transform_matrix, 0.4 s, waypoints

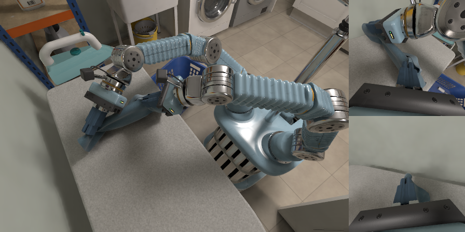R 758 -168 975, 81 40 -42, 45 -89 2, 3. L 580 -161 976, 55 -61 -57, -73 -68 2, 3. Camera 679 154 1424, -26 -44 -86, -84 54 -2
right matrix: 0.369 0.449 0.813 0.758 0.204 -0.893 0.401 -0.168 0.907 0.018 -0.422 0.975; gripper: 0.003
left matrix: 0.398 -0.734 0.550 0.580 -0.406 -0.679 -0.612 -0.161 0.823 0.021 -0.568 0.976; gripper: 0.003

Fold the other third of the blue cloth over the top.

right matrix: 0.461 0.451 0.764 0.760 0.251 -0.892 0.376 -0.120 0.851 0.018 -0.524 0.922; gripper: 0.000
left matrix: 0.487 -0.696 0.527 0.582 -0.457 -0.718 -0.525 -0.117 0.744 0.015 -0.668 0.924; gripper: 0.002
